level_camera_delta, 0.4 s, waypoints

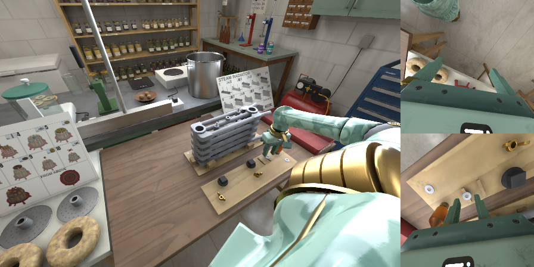R 327 547 501, -1 100 0, -97 -1 -26, 33. L -435 290 -220, 1 100 0, -69 1 -73, 110. Base. Head -46 40. Camera 579, 0 65 76, 100 0 0

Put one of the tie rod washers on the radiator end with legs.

R501519498500500500500 L500500500 B500500500
